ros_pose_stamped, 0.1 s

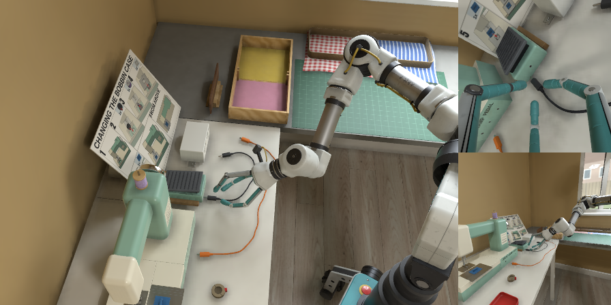R 619 98 799, 66 39 -64, -55 -33 -77, 34, tips 0 -22 200, 20 12 199, -21 12 199. Base. Camera 198 714 1982, 33 -51 -79, -84 -55 1
pose: {position: {x: 0.6188, y: 0.0977, z: 0.7994}, orientation: {x: -0.789, y: 0.447, z: -0.208, w: 0.368}}
gripper: {position: 0.0339}
thumb: {thumb_x: 0.0000, thumb_y: -0.0221, thumb_z: 0.1996}
index: {index_x: 0.0205, index_y: 0.0115, index_z: 0.1993}
middle: {middle_x: -0.0212, middle_y: 0.0122, middle_z: 0.1991}
base: {forward: 0.0000, left: 0.0000, turn_left: 0.000}

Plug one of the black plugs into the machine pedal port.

pose: {position: {x: 0.6351, y: 0.1070, z: 0.7833}, orientation: {x: -0.788, y: 0.448, z: -0.209, w: 0.366}}
gripper: {position: 0.0209}
thumb: {thumb_x: 0.0000, thumb_y: -0.0180, thumb_z: 0.1995}
index: {index_x: 0.0137, index_y: 0.0078, index_z: 0.1993}
middle: {middle_x: -0.0140, middle_y: 0.0082, middle_z: 0.1991}
base: {forward: 0.0001, left: 0.0001, turn_left: 0.000}
